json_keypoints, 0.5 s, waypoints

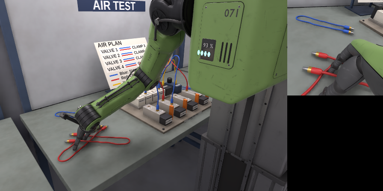R 253 -490 862, 29 -26 -92, -70 -71 -2, 30, tips 21 -1 126, 23 54 126, 6 33 91, -18 144 97. Base. Camera 452 212 1361, -55 -74 -39, -80 60 0
{"arm": {"points": [217.6, -458.2, 972.7, 270.2, -472.1, 862.8, 234.9, -507.6, 861.8], "thumb": [21.0, -1.4, 126.0], "index": [23.0, 54.3, 126.1], "middle": [5.6, 33.1, 91.2], "ring": [-17.9, 144.4, 97.5]}, "base": [0.0, 0.0, 0.000]}

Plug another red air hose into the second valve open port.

{"arm": {"points": [219.9, -459.5, 974.4, 261.2, -485.6, 864.4, 247.0, -499.8, 864.3], "thumb": [17.1, 36.5, 124.7], "middle": [5.6, 33.2, 91.3], "ring": [-18.0, 144.4, 97.4]}, "base": [0.1, 0.0, 0.001]}
